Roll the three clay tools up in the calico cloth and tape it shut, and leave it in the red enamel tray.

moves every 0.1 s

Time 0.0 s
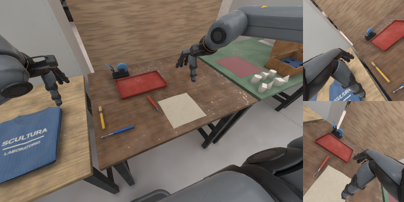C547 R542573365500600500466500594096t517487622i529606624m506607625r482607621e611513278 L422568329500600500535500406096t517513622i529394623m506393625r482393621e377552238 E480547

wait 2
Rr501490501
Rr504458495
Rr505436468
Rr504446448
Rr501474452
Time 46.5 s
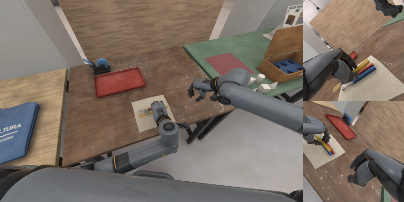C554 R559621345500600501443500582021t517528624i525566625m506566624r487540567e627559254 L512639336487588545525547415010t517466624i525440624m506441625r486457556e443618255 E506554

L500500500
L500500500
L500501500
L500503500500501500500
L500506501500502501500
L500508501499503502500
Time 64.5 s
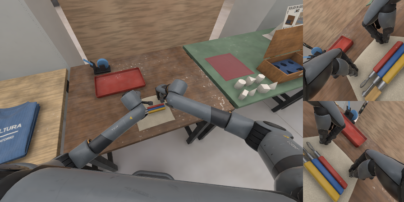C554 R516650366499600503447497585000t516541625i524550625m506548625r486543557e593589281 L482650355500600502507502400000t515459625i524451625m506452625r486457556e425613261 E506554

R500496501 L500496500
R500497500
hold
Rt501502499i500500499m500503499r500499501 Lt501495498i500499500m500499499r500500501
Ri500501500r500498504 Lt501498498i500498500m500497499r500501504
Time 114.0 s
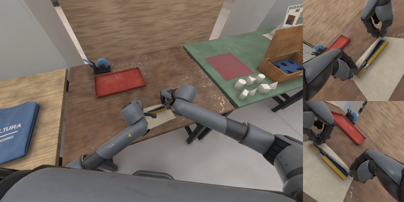C554 R523644351500600502449498586000t517543622i524555624m506552623r486543557e603591269 L486645335500600501507501400000t517451620i524445624m506450622r486457556e422615249 E506554

R502505496500502500500
R501505497
R500504497500501500500
R500503497
R500502498
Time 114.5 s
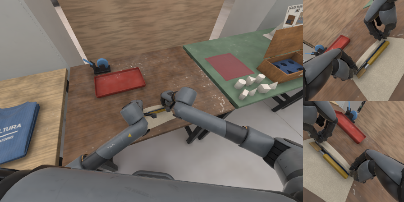C554 R523646349500600502451498587000t517543622i524555624m506552623r486543557e603592267 L486645335500600501507501400000t517451620i524445624m506450622r486457556e422615249 E506554

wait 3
Rt503519491i499489495m500493496r500499501
R500499500t502504497i500499498m500503499r500498504
R500498499t500487501i501511500m500514501r500500506
R499497499t500481502i501514500m500517502r500498508
R499496499t500478503i501516501m500516502r500499507
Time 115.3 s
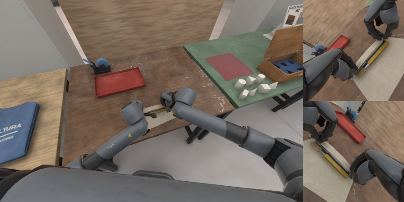C554 R523646349500600502451498587012t517535622i525562624m506563624r487542562e603592267 L486645335500600501507501400000t517451620i524445624m506450622r486457556e422615249 E506554

R499494500t500488502i501508501m500507501r500499504
R499493501497501498500r500500502
R499494503493501496500
R498495505491501495500t500501500i500499500
R497495505490501495500
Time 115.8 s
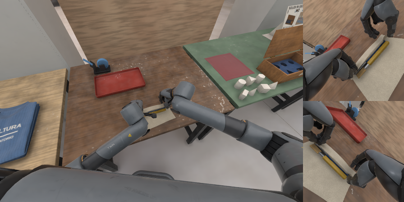C554 R523643350504600493452508588031t517523624i526571625m506570625r487541567e601590273 L486645335500600501507501400000t517451620i524445624m506450622r486457556e422615249 E506554

R494494505489501494500
R492494505489501494500
R492495505489501494500
R492497505489501494500
R492498505489501494500
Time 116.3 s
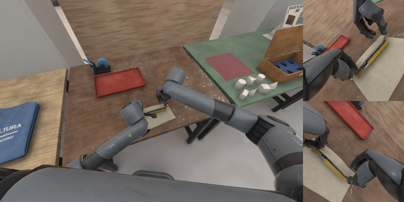C554 R519640352515595472456531584030t517523624i526570625m506570625r487541567e592586285 L486645335500600501507501400000t517451620i524445624m506450622r486457556e422615249 E506554

R493499504489501494500
R494500503491501495500
R494500502493501496500
R496500502496501498500
hold
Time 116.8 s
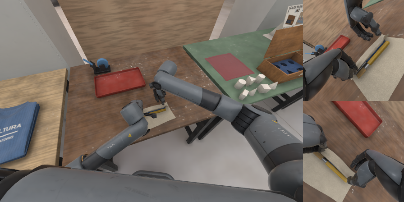C554 R516640352521588458461547579030t517523624i526570625m506570625r487541567e582583292 L486645335500600501507501400000t517451620i524445624m506450622r486457556e423615249 E506554

R501500500500500500500
hold
hold
L500502500
L500504500
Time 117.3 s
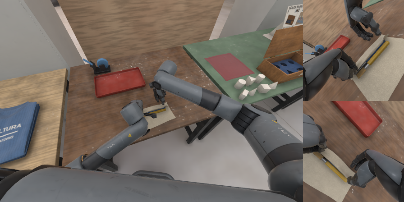C554 R516640353521588458461548579030t517523624i526570625m506570625r487541567e582583292 L486645335500600501507501400000t517451620i524445624m506450622r486457556e422615249 E506554

L500503500
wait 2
Lt503486493i499512495m500505497r500500501
Lt501501499i500501498m500495500r500501504
Lt500519503i501488501m500486502r500501505
Lt500525504m500481503r500503507
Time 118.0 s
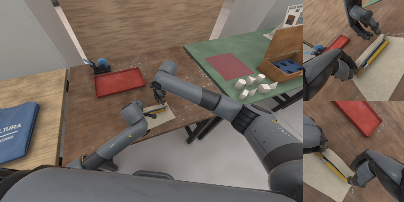C554 R517640353521588458461547579030t517523624i526570625m506570625r487541567e582583292 L486646335500600501507501400000t517453620i524442624m506447622r487458560e422615249 E506554

Lt500524504i501489501m500484503r500502507
Lt500513501i501493500m500491501r500501505
hold
hold
hold
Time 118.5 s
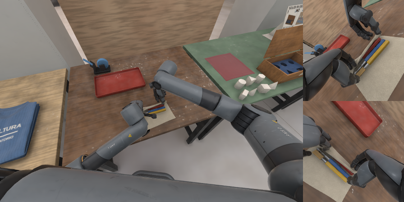C554 R517640353521588458461547579030t517523624i526570625m506570625r487541567e582583292 L486646335500600501507501400030t517477623i526430625m506430625r487460566e422615249 E506554

hold
L500499500
L500498500
L500496500
L500494499
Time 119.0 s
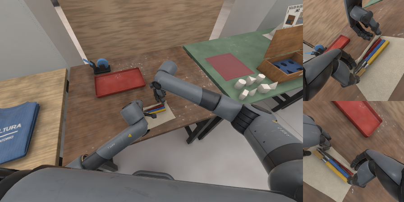C554 R517640353521588458461547579030t517523624i526570625m506570625r487541567e582583292 L486645335500600501507501400030t517477623i526430625m506430625r487460566e422615249 E506554

L499491499500501500500
L498488499500503500500
L494486498500504500500
L489486497500505500500
L484488497500506500500
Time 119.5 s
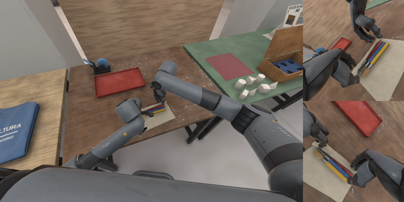C554 R516640353521588458461547579030t517523624i526570625m506570625r487541567e582583292 L483639334501600502501502400030t517477623i526430625m506430625r487460566e419613248 E506554

L480491496499506500500
L478494496499506500500
L478496497500506500500
L479498498500506500500e478487491
L480500497500506500500
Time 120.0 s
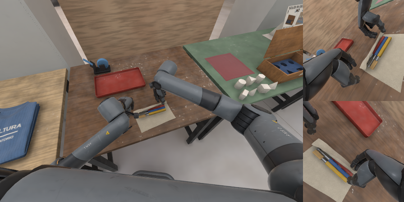C554 R516640353521588458461547579030t517523624i526570625m506570625r487541567e582583292 L472636332501600501489501401030t517477623i526430625m506430625r487460566e408608244 E506554

L481501497500506500500
L482501496499505500500
L487501497499503500500
hold
L499500500
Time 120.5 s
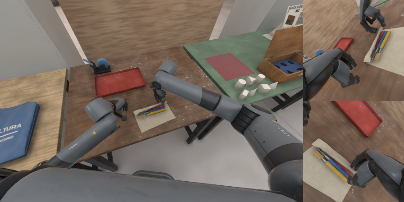C554 R517640353521588458461547579030t517523624i526570625m506570625r487541567e582583292 L464636331501600500482500402030t517477623i526430625m506430625r487460566e402603239 E506554

R500500500
hold
R497500500499501499500
R492500500497502499500
R488500501496503498500
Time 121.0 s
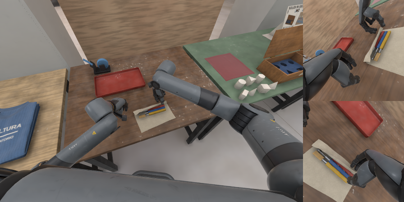C554 R515640353521587455462549578030t517523624i526570625m506570625r487541567e580583293 L464636331501600500482500402030t517477623i526430625m506430625r487460566e402603239 E506554

R487501501495504498500
R485501501495504498500
R485501501495504498500
R485501502495504498500 L500499500
R486501502495504498500
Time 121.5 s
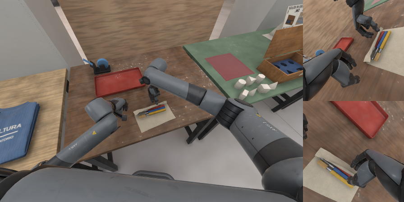C554 R507641353521581445471558576030t517523624i526570625m506570625r487541567e569581297 L464636331501600500482500402030t517477623i526430625m506430625r487460566e402603239 E506554

R486501503495503498500
R488501502496503498500
R492501501497502498500
R497501500499501499500
hold
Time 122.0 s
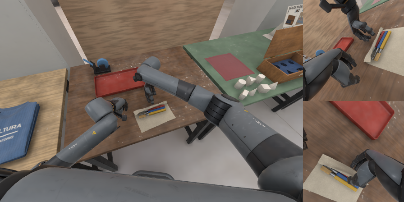C554 R502641353521576439476565573030t517523624i526570625m506570625r487541567e560579299 L464636331501600500482500402030t517477623i526430625m506430625r487460566e402603239 E506554

hold
R501499498504500502500t500495500i500505500m500505500
R502498496508500503500t500489500i501511500m500511500
R505498495510500503500t500484500i501516500m500516500
R506499494511500504500t500482500i502518500m500517500e528507491
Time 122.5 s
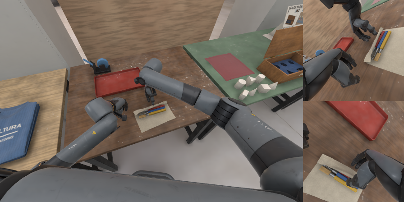C554 R503641353519582446474558578044t517517624i526577625m506577625r487541567e567582297 L464636331501600500482500402030t517477623i526430625m506430625r487460566e402603239 E506554

R505500493511499504500t500481500i502518500m500518500
R504500492512499504500
R504501492512500505500
R505501492512500505500
R504502493512499504500
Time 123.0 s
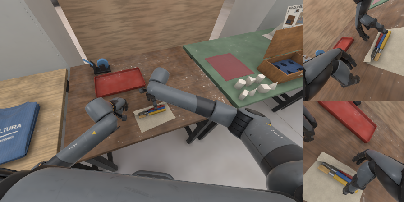C554 R505642349511594468470534589086t517495624i528598625m506598625r487541567e581587290 L464637331501600500482500402030t517477623i526430625m506430625r487460566e402603239 E506554

R502503494511499504500
R501504494510500504500
R502505495508500503500
R502506497505500501500
R500506499
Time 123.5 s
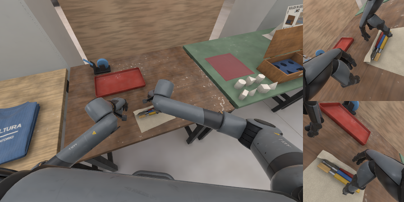C554 R506644348506599485468517593086t517495624i528598625m506598625r487541567e588591283 L464636331501600500482500402030t517477623i526430625m506430625r487460566e402603239 E506554

R500507500
R500508500
R500508499
R500507499
R500505499
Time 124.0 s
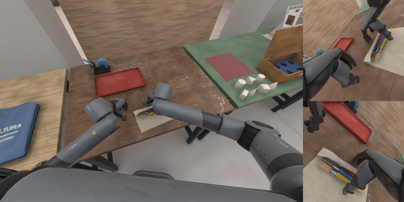C554 R506648347506599485468517593086t517495624i528598625m506598625r487541567e587592282 L464636331501600500482500402030t517477623i526430625m506430625r487460566e402603239 E506554

hold
hold
hold
R501499497
R502499494
R502500493
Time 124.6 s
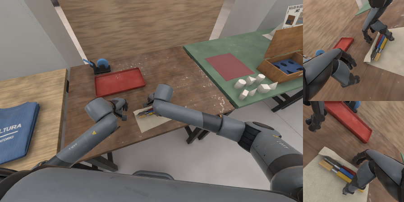C554 R506648346506599485468517593086t517495624i528598625m506598625r487541567e588592281 L464637331501600500482500402030t517477623i526430625m506430625r487460566e402603239 E506554

R501500494
R501500494
R501500494
R501500494
R502500493
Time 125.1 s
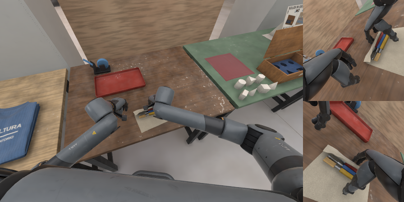C554 R507648343506599485468516593086t517495624i528598625m506598625r487541567e590593279 L464637331501600500482500402030t517477623i526430625m506430625r487460566e402603239 E506554

R502500493
R502500495
hold
hold
hold
R500500498
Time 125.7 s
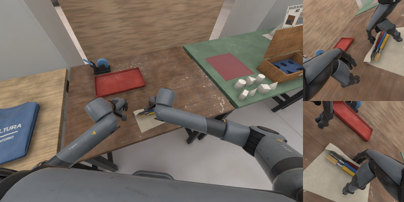C554 R508648341506599485468517593086t517495624i528598625m506598625r487541567e591593278 L464637331501600500482500402030t517477623i526430625m506430625r487460566e402603239 E506554

R500500497
R501499497
R501498497
R501498497
R501498498
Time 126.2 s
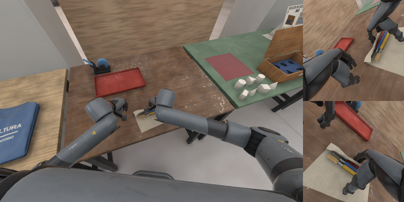C554 R508648339506599485468516593086t517495624i528598625m506598625r487541567e592594277 L464636331501600500482500402030t517477623i526430625m506430625r487460566e402603239 E506554

R500497499e503497502
R500496499
R500495499
R501495499
R501496497
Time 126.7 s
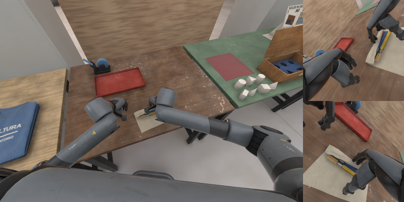C554 R508646338506599485468516593086t517495624i528598625m506598625r487541567e593592278 L464636331501600500482500402030t517477623i526430625m506430625r487460566e402603239 E506554

R502497497
R502498498
hold
hold
hold
R500500498
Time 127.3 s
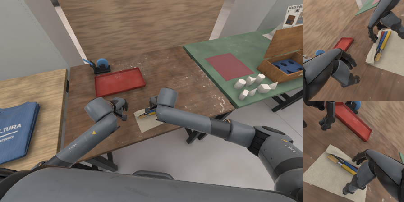C554 R509645337506599485468517593086t517495624i528598625m506598625r487541567e593592277 L464636331501600500482500402030t517477623i526430625m506430625r487460566e402603239 E506554

R501499496
R501500495
R501500495
R501500495
R501500495
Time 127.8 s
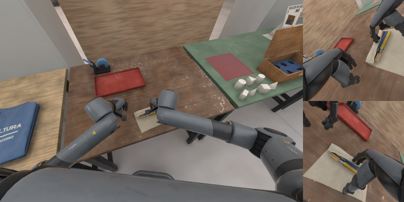C554 R509645335506599485468517593086t517495624i528598625m506598625r487541567e595592276 L464636331501600500482500402030t517477623i526430625m506430625r487460566e402603239 E506554

R501500495
R501500496
hold
R500500499
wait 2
R500501500
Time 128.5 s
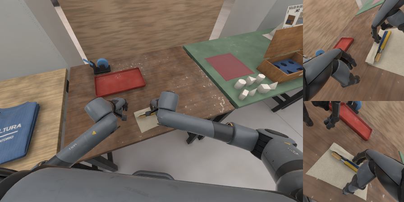C554 R509645333506599485468517593086t517495624i528598625m506598625r487541567e595593275 L464636331501600500482500402030t517477623i526430625m506430625r487460566e402603239 E506554

R500502500
R500502501
R500503501
R500503500
R501503498m500501500
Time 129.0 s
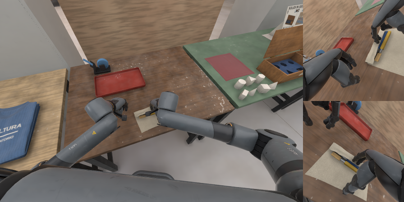C554 R509645334506599485468516593085t517495624i528597625m506597625r487541567e595593275 L464636331501600500482500402030t517477623i526430625m506430625r487460566e402603239 E506554

R501503496
R501502495
R501502495m500501500
R501502495
R502502496
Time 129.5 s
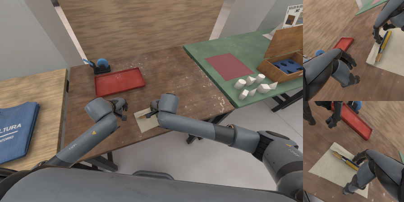C554 R510645331506599485468516593086t517495624i528598625m506599624r487541567e596593274 L464636331501600500482500402030t517477623i526430625m506430625r487460566e402603239 E506554

R502502496
hold
Rm500500501
hold
Rm500499501
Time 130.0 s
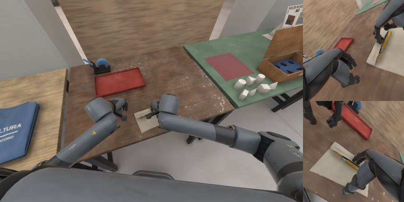C554 R510645331506599486468516593087t517495624i528598625m506599625r487541567e597593273 L464636331501600500482500402030t517477623i526430625m506430625r487460566e402603239 E506554

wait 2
R499502501
R498501503m500499500
R499501504
R500502505
R500502505
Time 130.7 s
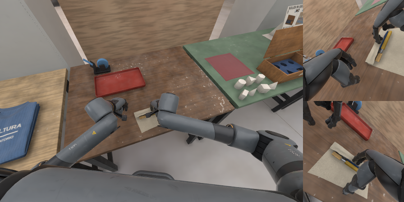C554 R510645332506599485468516593085t517495624i528597625m506597625r487541567e596593274 L464636331501600500482500402030t517477623i526430625m506430625r487460566e402603239 E506554

R500502504
R500502503499500500500
R499502503m500502500
R499502504i500501499
R499502503
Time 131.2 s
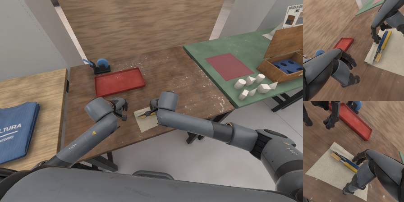C554 R509645334506599485467516593085t517495624i528597625m506597625r487541567e595593275 L464636331501600500482500402030t517477623i526430625m506430625r487460566e402603239 E506554

hold
Ri500501500m500503500
Ri500501500
hold
Rm500503500
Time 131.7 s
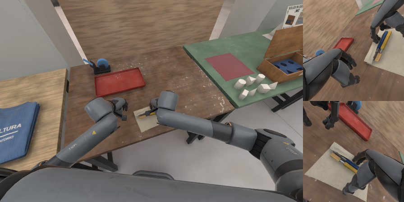C554 R509645335506599485467516593086t517495624i528598624m506597624r487541567e595593276 L464636331501600500482500402030t517477623i526430625m506430625r487460566e402603239 E506554

L500500501t500503500i500497500m500497500
R500500500m500504500 L502499506498498500500t500508500i501492500m500491500
R501498501 L504498511495496500500t500509500i501491500m500490500
R504497503499497500500 L505497513493495500500
R508498504500495500500m500499500 L506496514492495499500
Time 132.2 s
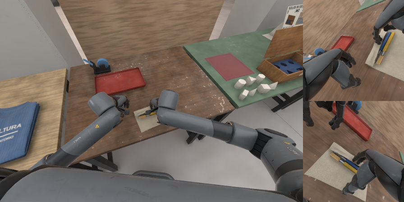C554 R510644335506599484466517593088t517495624i528598624m506601624r487541567e595592276 L466635334501600494487494401047t517485623i526421625m506421625r487460566e405605246 E506554

R510499504500494500500i500499500m500498500 L507496515492494499500
R511500504500494500500 L508496515492493499500
R510500504500494500500m500498500 L509497515491493500500
R510500504500494500500m500499500 L510498515491493500500
R510500504500494500500 L512500515491493499500
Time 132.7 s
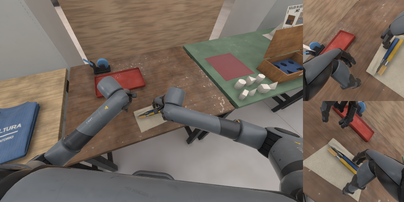C554 R515644337508599486456517588086t517495624i528597624m506598624r487541567e600589275 L470634342504597478499478403049t517486623i527420625m506420625r487460566e414608261 E506554

R510500503500494500500e510490500 L513501515491493499500
R510500502500494500500 L514501515491493499500
R510500503500494500500 L514501515490493499500
R510500504500494501500 L514501513490493499500
R511500504500494501500 L515501512491493499500
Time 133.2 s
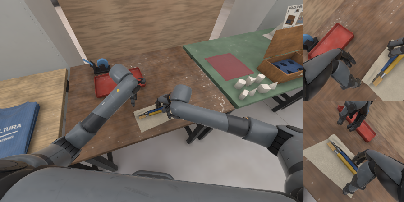C554 R521644339509599487446516582086t517495624i528597624m506598624r487541567e604585274 L478634349511591461512460409049t517486623i527420625m506420625r487460566e425608276 E506554

R510499503500494500500 L516501510491493499500
R509499503500494500500 L517501509491493499500
R509500503500494500500 L516503508492493500500
R508500503500495500500 L515505507492493500500
R504500502500497500500 L514505506492494499500
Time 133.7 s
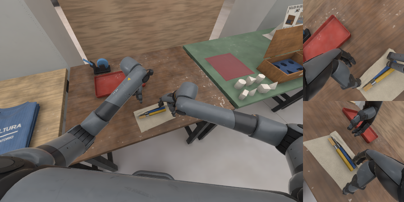C554 R526644341511599488437516576086t517495624i528597624m506598624r487541567e608581274 L487636354518583447523445420049t517486623i527420625m506420625r487460566e437605285 E506554

R501501501 L513504506493495499500
R500501500 L512503506494495499500
L511503504495495499500
L507502502497497500500
hold
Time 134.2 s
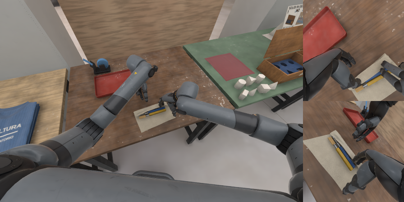C554 R526645341511599488436516575086t517495624i528597624m506598624r487541567e608581274 L493637356523577440528436429049t517486623i527420625m506420625r487460566e444603290 E506554

hold
L499500499500500500500
L500500500
R499499499500505500500 L502502500
R498499498500510500500 L504504500
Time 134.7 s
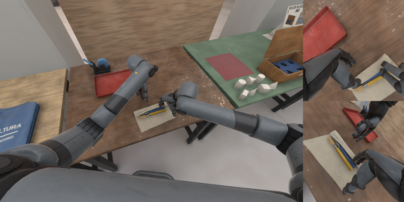C554 R526644341510599488438516577086t517495624i528597624m506598624r487541567e608581274 L494637356523577440528436429049t517486623i527420625m506420625r487460566e444603290 E506554

R497500497500511500500 L506505499e499499502
R496500497500512500500 L508505498e497498503
R495500498500512500500 L509506498e498498502
R495500498500511499500 L509506497e499499501
R497501498 L508506496
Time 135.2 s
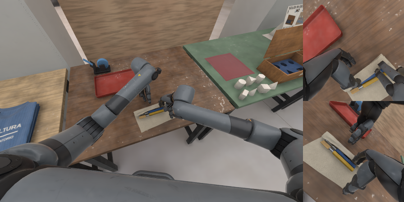C554 R524644340508599486457516589086t517495624i528597624m506598624r487541567e605586272 L498641355523577440529436429049t517486623i527420625m506420625r487460566e444602291 E506554

R499502498500502500500 L508506496
R500502499 L508506495
R500502500 L507505494
L505504493
L504504493
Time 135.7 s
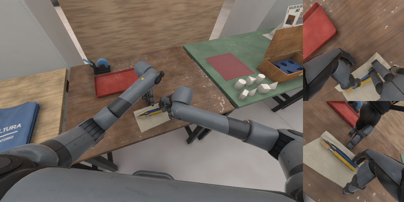C554 R524645339507599485458516589086t517495624i528597624m506598624r487541567e604587272 L502643352523577440529436429049t517486623i527420625m506420625r487460566e445603290 E506554

L503503494
L502501495
L501500496
L501500497
L500500498
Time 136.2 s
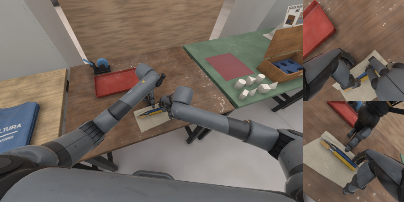C554 R524645339507599485458516589086t517495624i528597624m506598624r487541567e605587272 L503644350523577440528436429049t517486623i527420625m506420625r487460566e445604288 E506554

hold
hold
hold
L500499498
L500499497
L501500496
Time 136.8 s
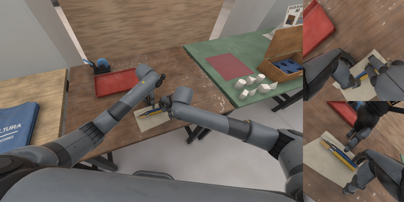C554 R524645339508599485458516589086t517495624i528597624m506598624r487541567e605586272 L503644349523577440529436429049t517486623i527420625m506420625r487460566e445605287 E506554

L501500496
L501500497
L500500497
L500499498
L500497499
